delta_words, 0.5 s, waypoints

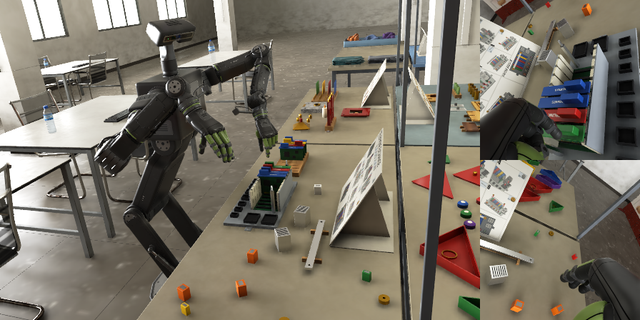R -115 418 1148, 0 100 0, 78 0 -62, 96, tips 15 -12 123, 21 106 124, 4 106 125, -13 107 122, -28 104 102. L 45 602 1619, -2 100 4, -31 -4 95, 36, tips 14 -11 125, 15 -81 125, 6 -44 74, -10 -40 66, -22 -39 60. Base. Camera 756, -4 36 93, 100 10 0

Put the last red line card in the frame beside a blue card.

R right 0t500500500m500500500 L right 18 away 65 cw 31t500501500i500501500m500500500r500500500l500500499 B500500500
